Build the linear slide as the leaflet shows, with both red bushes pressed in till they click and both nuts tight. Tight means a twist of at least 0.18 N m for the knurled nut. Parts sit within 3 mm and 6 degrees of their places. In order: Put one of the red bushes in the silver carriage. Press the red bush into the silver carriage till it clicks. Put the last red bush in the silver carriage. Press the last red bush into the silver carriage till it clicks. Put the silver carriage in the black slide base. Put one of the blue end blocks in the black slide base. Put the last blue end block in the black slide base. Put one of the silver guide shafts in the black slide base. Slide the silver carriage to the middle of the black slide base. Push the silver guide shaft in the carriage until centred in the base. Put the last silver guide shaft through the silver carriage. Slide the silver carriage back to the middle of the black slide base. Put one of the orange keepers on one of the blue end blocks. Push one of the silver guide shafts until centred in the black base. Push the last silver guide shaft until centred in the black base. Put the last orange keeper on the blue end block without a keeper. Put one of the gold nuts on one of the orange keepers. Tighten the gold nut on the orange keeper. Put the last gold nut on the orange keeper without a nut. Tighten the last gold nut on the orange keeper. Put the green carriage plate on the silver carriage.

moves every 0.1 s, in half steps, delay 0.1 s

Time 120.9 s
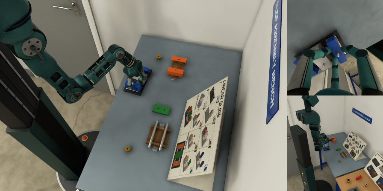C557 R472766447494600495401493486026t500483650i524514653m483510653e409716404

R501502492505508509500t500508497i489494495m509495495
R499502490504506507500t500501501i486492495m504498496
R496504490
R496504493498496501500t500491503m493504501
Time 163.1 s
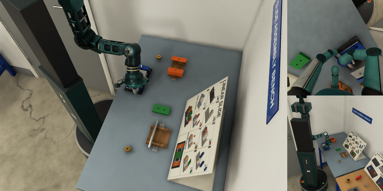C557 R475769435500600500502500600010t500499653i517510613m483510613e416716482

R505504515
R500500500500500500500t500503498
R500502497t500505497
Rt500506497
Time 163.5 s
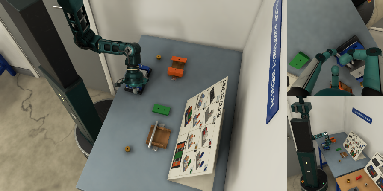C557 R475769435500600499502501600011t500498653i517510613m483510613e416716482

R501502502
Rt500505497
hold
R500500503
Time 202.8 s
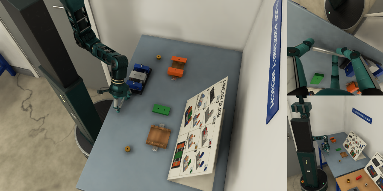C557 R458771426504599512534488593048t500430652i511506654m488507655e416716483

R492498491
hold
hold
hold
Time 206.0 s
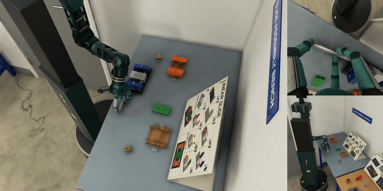C557 R456773424500600500533500595048t500430652i511506654m488507655e414716485

hold
Rt500503500i497499498m504498496
Ri496498497
Ri494497496
Rt500500501i491495495m508495495
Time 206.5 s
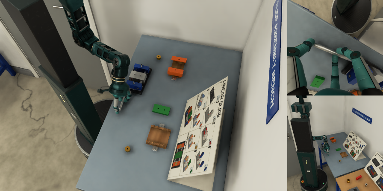C557 R457773424500600500533500595048t500432652i512507653m487508654e414716485

Rt500497501i489494494m512493493
Rt500496501i488493493m515491491
hold
hold
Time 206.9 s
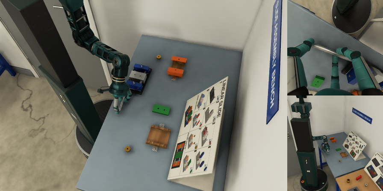C557 R456773424500600500533500595049t500428653i511506653m488507653e414716485

Rt500505499i496498499m507496498
Ri495497499m510494498
Ri493496498
Rt500501500i490494496m513493495
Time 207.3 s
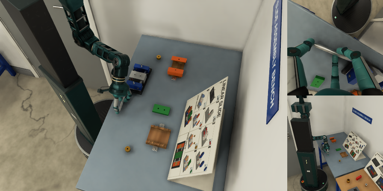C557 R456773424500600500533500595048t500432652i512507654m488507654e414716485

Rt500498501i487492494m515491492
R500498500t500495501i485491491m513492492
R501492502504506499500
R501486504506512498500t500503500i496497496m502499497
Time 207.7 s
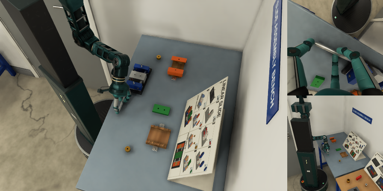C557 R456773424500600500533500594049t500428653i511507655m488507655e414716485

R500488503506510498500m502499497
Ri495497496
R500498500i492496495m507496495
Ri490494494m511493493
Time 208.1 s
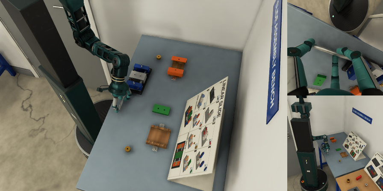C557 R457771425501600503538496592048t500432653i511506653m486508654e415716484

Ri489494494m515491491
hold
Ri498499500m506497499
Ri496498500m509495498
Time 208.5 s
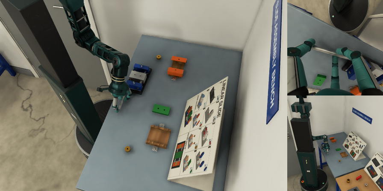C557 R457771425501600503538496592047t500432653i510506652m487507653e415716484

R500500500498500501500i495497500
R500500500491500502500i492495498m512493496
R501502502485498505500t500499500i489494496m514492493
R500502503481498506500t500496499i487493493m516491491
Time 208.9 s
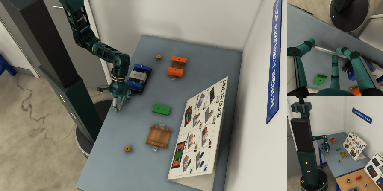C557 R457771425500600499538500592047t500432653i511507655m488507655e414716485

R501502502480498507500
R500504500481496509500t500502500i498499497m504498496
R500504500482496507500
R501504502482496507500i498499497m504498496
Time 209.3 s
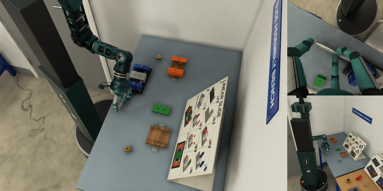C557 R457772424495599487536514592049t500429652i512507655m489507655e411716486

R501504502481498506500i494497496m507496495
R500504503481498506500i493496495m507496496
R498504501482498507500i496498498m503498499
R498504501488498505500i494497498m502499501
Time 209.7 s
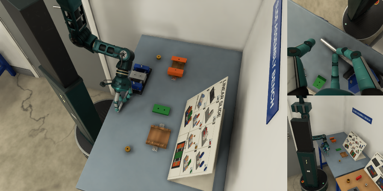C557 R457772424491596472533529590043t500433653i511506652m492505651e409716485

Ri493496499m502499502
Ri491495499
Ri491495498m502499501
Rt500512500i491495497
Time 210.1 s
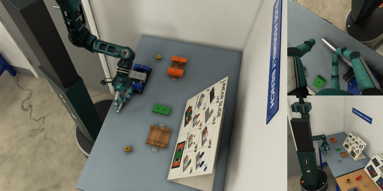C557 R457772424490594468532533589043t500433653i509505654m490506654e409716485

Ri492495495m504498497
Ri496498496m503498497
Ri500500498m501500498
Ri503502498m501499497
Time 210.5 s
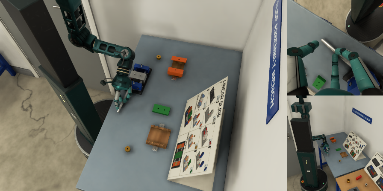C557 R456773424490594468532533589035t500444653i508505653m490506654e409716485

Rm502499497
hold
Ri498499501m501499501
Ri495497501m502499502
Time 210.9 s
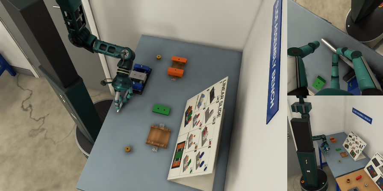C557 R457773424490594469532533589036t500444653i511506652m491505651e409716485

Ri492496500m504498501
Ri492496499m503498501
Ri492496497m504498499
Ri493496495m504498497
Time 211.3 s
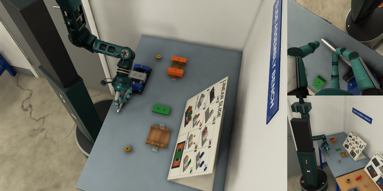C557 R457773424490594469532533589034t500444653i509505655m491505655e409716485

Ri507504500m492504500
Ri508504500
Ri508504500m492504500
Ri508505500m491505501
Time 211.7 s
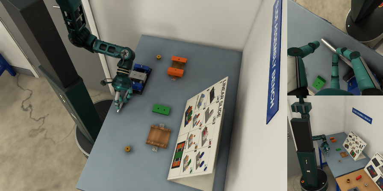C557 R457773424490594469532533589040t500444653i512507654m487508654e409716485

Ri508505500m494504500
Ri506503499m496503499
hold
hold
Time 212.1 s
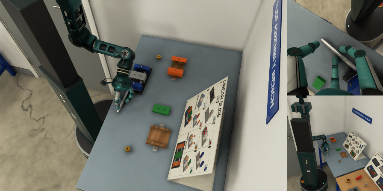C557 R457773424490594469532533589053t500444653i521512653m479512654e409716485

hold
hold
R499504496507504499500
R498510491515508495500
R498512489518510493500
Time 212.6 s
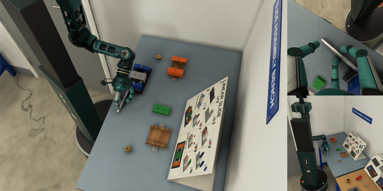C557 R456773424490595472533530589054t500444653i522513653m478512653e410716485

R499510490516510494500
R499506493510506496500
hold
Rm499500499
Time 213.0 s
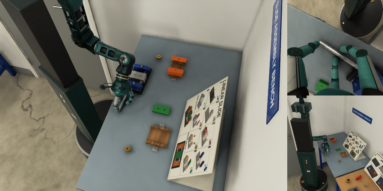C557 R456775422492598482539520590054t500444653i522513653m479512653e413716485

hold
hold
hold
Rt500506500i492495500m508495501
Ri492496501m508496501
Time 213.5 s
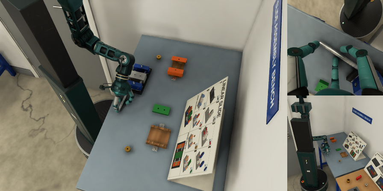C557 R456775422492598482539520590054t500444653i522513653m478513652e413716485

Ri492496501m508496501
Rt500501500i492495500m509495499
Ri492495500
Ri491495499
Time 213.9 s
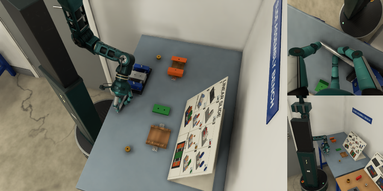C557 R456775422492598482539520590038t500450653i514508654m486508653e413716485

Ri489494497m507496498
R502502499i486492493m511494496
Rm514492494
Ri490494494m515491492
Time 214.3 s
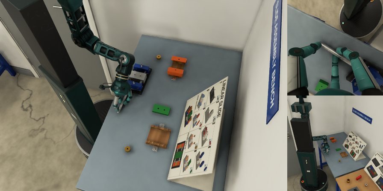C557 R456775422492598482539520590035t500450653i511506655m487507655e413716485

Ri492496495m516491491
Ri494497496m516491491
Ri495497496m516491491
R498496501i494496496m516491491
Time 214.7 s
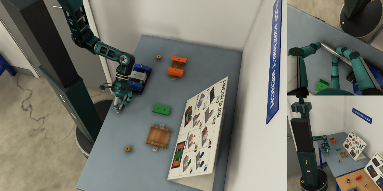C557 R456775422492598482539520590035t500450653i512507655m489506654e413716485

R500490503
R501486504496498501500
R501484504491494502500
R501484507489494502500
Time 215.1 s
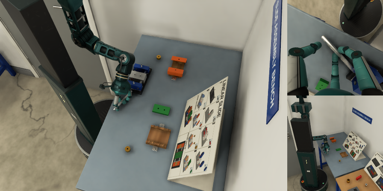C557 R456773423492598480538522590034t500450653i516509656m494503652e411716485

R501486507489494502500
R501492504
hold
hold
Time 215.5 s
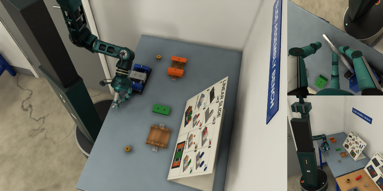C557 R456771424491596473535528590034t500450653i517510656m495503651e410716486

hold
R500498500
hold
hold
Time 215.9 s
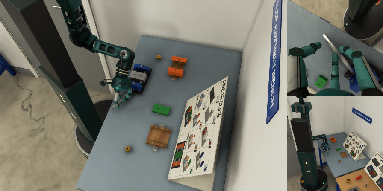C557 R457771424491596474535528590034t500450653i517510656m495503651e410716486

hold
R503502497504494499500
R508502493509486498500
R509502489510484499500
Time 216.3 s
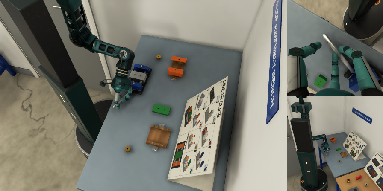C557 R457771423492597475532526591034t500450653i517510656m495503651e410716486

R511500491510484499500
R512502492511484498500
R510502494511484498500
R510502494511484498500
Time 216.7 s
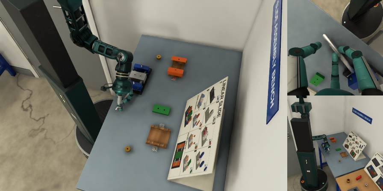C557 R459772422496599483520517596034t500450653i517510656m495503651e411716486

R510500494510482499500
R510500494510482499500
R512502495511484498500
R512502495511484498500
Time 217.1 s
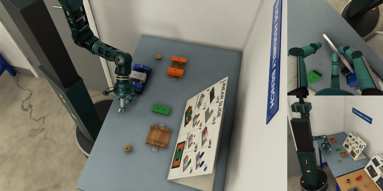C557 R462772421498600491508509599034t500450653i517510656m495503651e413716485

R512502495511484498500
R511502498511484498500
R511502498509486498500
R507500499504490499500
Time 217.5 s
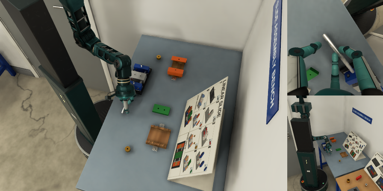C557 R464773420500600499497501600034t500450653i517510656m495503651e416716484

R502500499
hold
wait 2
R494498505497500503500
R488496508493500504500
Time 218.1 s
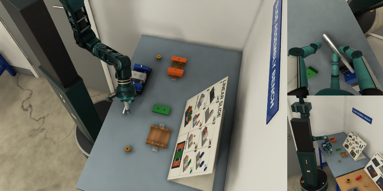C557 R465773420500600499495501600034t500450653i517510656m495503651e415716484

R485494510490500504500
R485494510490502504500
R484496509490502504500
R484496509490500504500
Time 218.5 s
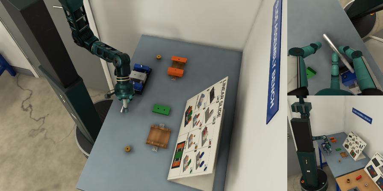C557 R461772422497600492496508600034t500450653i517510656m495503651e411716487

R484496509490500504500
R485496507491500505500
R491496505
R497498503498500501500
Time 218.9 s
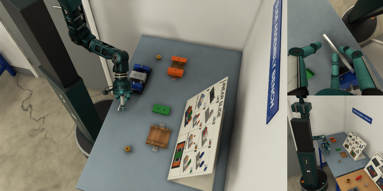C557 R458772423495599485495515599034t500450653i517510656m495503651e408715489

hold
hold
R500500500
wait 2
R500500503
R504500507
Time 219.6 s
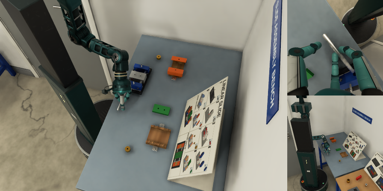C557 R458772423494599485495515599034t500450653i517510656m495503651e408715489

R506498510
R505498512
R504498510
R504500510
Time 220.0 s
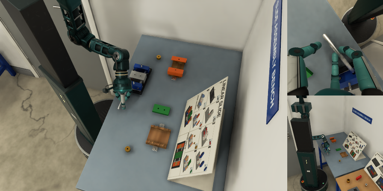C557 R459771425494599485495515599034t500450653i517510656m495503651e407715489

R505500512
R505500512
R505498512
R504498510
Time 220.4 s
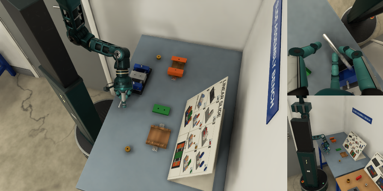C557 R460772428494599485495515599034t500450653i517510656m495503651e406715488

R504500510
R505500512
R503500513
R505498512
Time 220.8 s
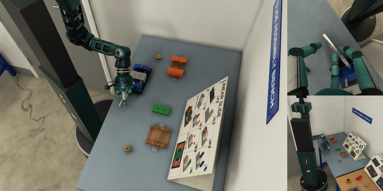C557 R461772430494599485496515599034t500450653i517510656m495503651e405715488

R504498510
R504498510
R505500512
R505500512
